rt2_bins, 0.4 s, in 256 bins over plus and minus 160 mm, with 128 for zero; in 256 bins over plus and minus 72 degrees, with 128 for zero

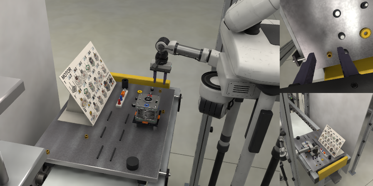R 465 -452 104, 0 0 -100, 99 -14 0, 43. Base. Camera 451 971 965, 7 -83 -56, -99 -11 3

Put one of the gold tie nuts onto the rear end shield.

0 122 97 95 129 128 145 155 128 128 128
